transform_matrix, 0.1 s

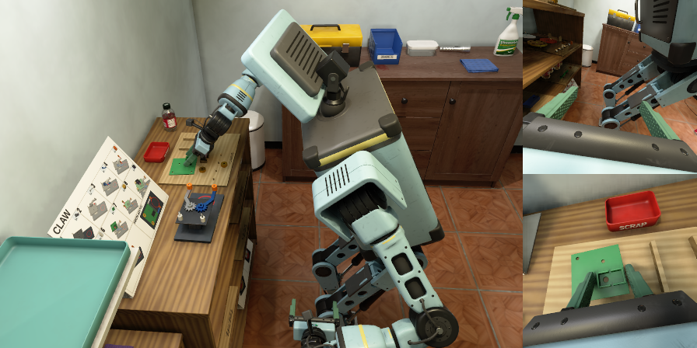R 618 -284 880, 67 1 -74, 2 -100 0, 55. L 166 287 752, -8 -96 -27, -100 8 1, 110. Base. Camera 260 990 1839, 5 -77 -63, -100 -2 -4
right matrix: 0.743 0.024 0.669 0.618 0.021 -1.000 0.014 -0.284 0.669 0.004 -0.743 0.880; gripper: 0.055
left matrix: -0.010 -0.996 -0.085 0.166 -0.271 0.084 -0.959 0.287 0.963 0.013 -0.270 0.752; gripper: 0.110
base: 0.000 0.000 0.000

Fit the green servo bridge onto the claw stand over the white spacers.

right matrix: 0.742 0.024 0.670 0.617 0.020 -1.000 0.014 -0.284 0.670 0.003 -0.743 0.880; gripper: 0.035
left matrix: -0.010 -0.996 -0.085 0.166 -0.271 0.084 -0.959 0.287 0.963 0.013 -0.270 0.753
